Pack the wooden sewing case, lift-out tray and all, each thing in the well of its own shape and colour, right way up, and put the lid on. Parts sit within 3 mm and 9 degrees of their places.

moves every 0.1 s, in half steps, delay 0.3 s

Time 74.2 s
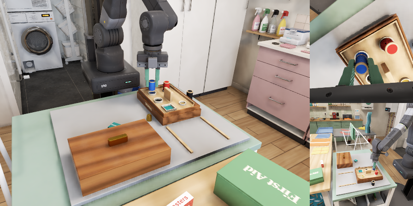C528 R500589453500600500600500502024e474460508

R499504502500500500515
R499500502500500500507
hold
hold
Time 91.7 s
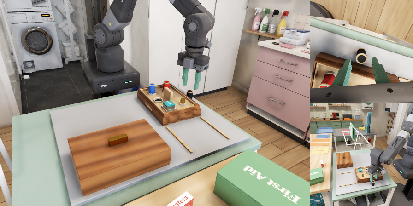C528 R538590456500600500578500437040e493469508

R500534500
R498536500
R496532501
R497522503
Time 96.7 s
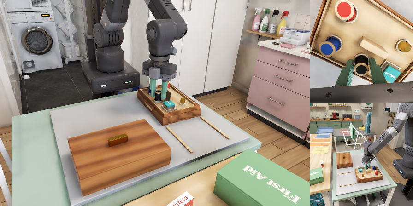C528 R506592437500600500588500452031e480468497

R498462499500500500506
R490442486500504498500
R483430465500510500500
R475436438500518500500
R466454418500524500497
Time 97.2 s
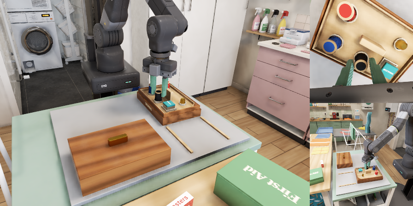C528 R506588437500600500588500452031e478466499

R461470407500526500500
R460482403500526500500
R459492401498526500500
R459496401498524500500
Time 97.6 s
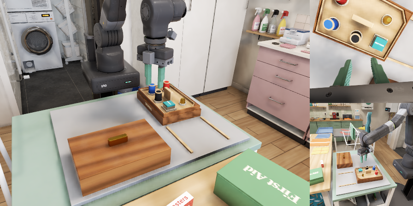C528 R501575424500600500581500441037e473465496

R460498403498524500500
R460500403500526500500
R460500403500526500500
R460498405498524500500
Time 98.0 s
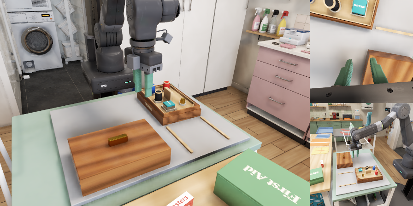C528 R494573405500600500569500428034e472473483

R466498418498518500500
R471498433498512500500
R480500451
R488500468498502500500
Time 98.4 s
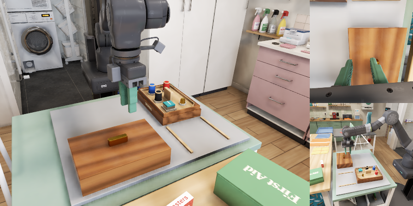C528 R484573380500600500553500415034e470485468

R494498485
R498498499
hold
hold
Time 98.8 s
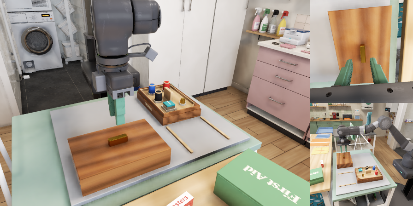C528 R480573369500600500548500412034e469495459

hold
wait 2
R503498503
hold
R500498502
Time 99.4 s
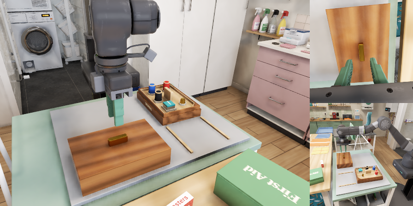C528 R479573368500600500548500412034e469495459

hold
hold
R500510502
R500524500
R500542500
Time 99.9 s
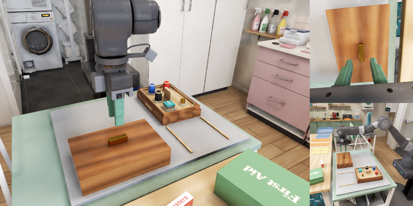C528 R480573368500600500548500412034e469495459

R500552502
R499550502
R499542502
R500532502
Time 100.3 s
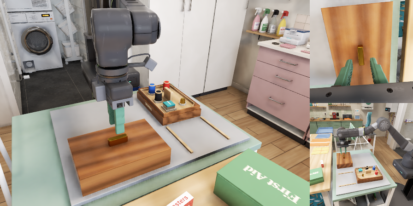C528 R480578368500600500548500412034e469497458

R500522502
R500510502
hold
hold
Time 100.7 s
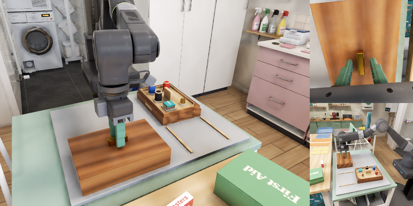C528 R480589368500600500548500412034e470500456

R500498502500502500474
hold
hold
hold
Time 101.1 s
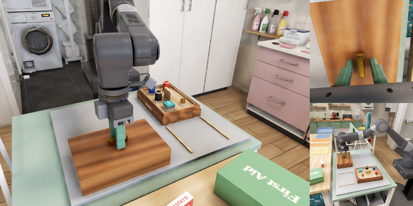C528 R480590368500600500547500412034e470501455

hold
hold
R501490504500498500495
R501478504
R502458508500494500500
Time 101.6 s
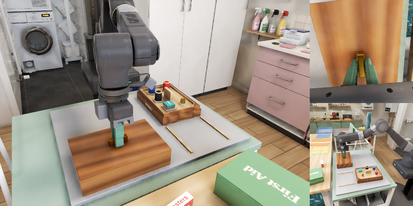C528 R480590368500600500547500412013e470501455

R506440517500488500500
R513436528500478500500
R518442539500470500500
R522452548500466500500
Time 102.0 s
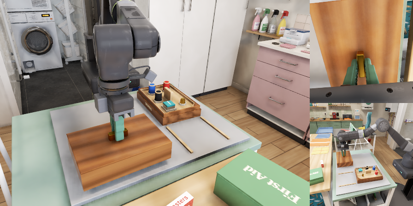C528 R480584369500600500550500413013e470499456

R525460554500464500500
R526470555500462500500
R526476557500462500500
R529480559500464500500
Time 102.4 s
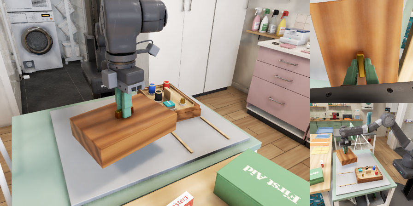C528 R484573377500600500569500427013e470489464

R529484561502464500500
R529488561502464500500
R527492561500464500500
R528494563500462500500
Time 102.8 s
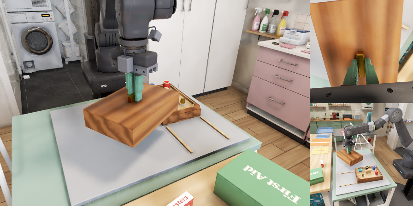C528 R490568390500600500587500450013e471479474

R528494563500462500500
R529496561500464500500
R529496561500464500500
R527498561500464500500
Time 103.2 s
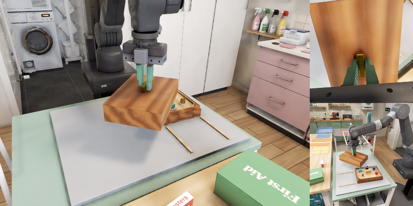C528 R496567403500600500597500477013e473472484

R527498561500464500500
R529498561502464500500
R529498561502462500500
R528498563500464500500
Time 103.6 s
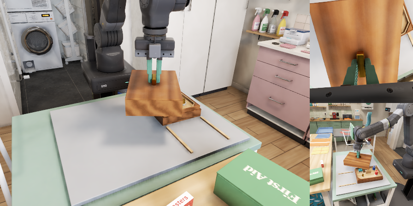C528 R503567416500600499600500505013e473467493

R529498567500466500500
R530498565500470500500
R529500559500480500500
R520504547502490500500
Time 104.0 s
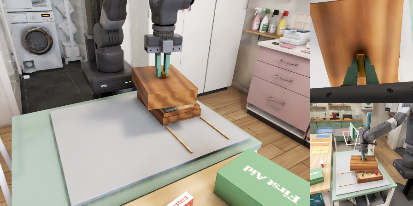C528 R508567428500600500596500529013e474463501

R511510528
R505510513
hold
hold
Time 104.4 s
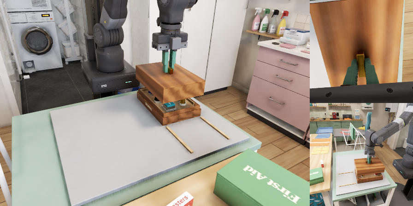C528 R515568441500600500590500544013e474461508

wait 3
R496496501
hold
R496498501
hold
